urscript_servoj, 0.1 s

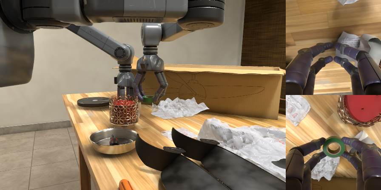R joints 89 75 -94 107 -92 86 119, 534 -312 107, 0 0 -100, -5 100 0, 40, tips 22 -29 175, 22 31 175, -22 30 176, -22 -28 175. L joints 107 -6 -124 82 116 -59 113, 595 -167 27, 0 0 -100, -80 -60 0, 2, tips 22 11 175, 22 -10 174, -22 -10 174, -22 10 174. Torso joints 541. Camera -379 -660 296, 91 38 -18, 39 -92 0
servoj([1.5513, 1.3040, -1.6350, 1.8589, -1.6013, 1.4923, 2.0768]) # right
rq_move(187) # right
set_thumb([0.022, -0.029, 0.175]) # right
set_index([0.022, 0.031, 0.175]) # right
set_middle([-0.022, 0.030, 0.176]) # right
set_ring([-0.022, -0.028, 0.175]) # right
servoj([1.8695, -0.1070, -2.1614, 1.4237, 2.0177, -1.0316, 1.9642]) # left
rq_move(251) # left
set_thumb([0.022, 0.011, 0.175]) # left
set_index([0.022, -0.010, 0.174]) # left
set_middle([-0.022, -0.010, 0.174]) # left
set_ring([-0.022, 0.010, 0.174]) # left
set_torso([0.541])

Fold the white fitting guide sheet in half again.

rq_move(211) # right
set_thumb([0.021, -0.014, 0.170]) # right
set_index([0.023, 0.008, 0.169]) # right
set_middle([-0.021, 0.010, 0.170]) # right
set_ring([-0.021, -0.008, 0.169]) # right
servoj([1.8783, -0.1036, -2.1568, 1.4203, 2.0181, -1.0465, 1.9597]) # left
rq_move(161) # left
set_thumb([0.022, 0.039, 0.176]) # left
set_index([0.022, -0.039, 0.176]) # left
set_middle([-0.022, -0.039, 0.176]) # left
set_ring([-0.022, 0.039, 0.176]) # left
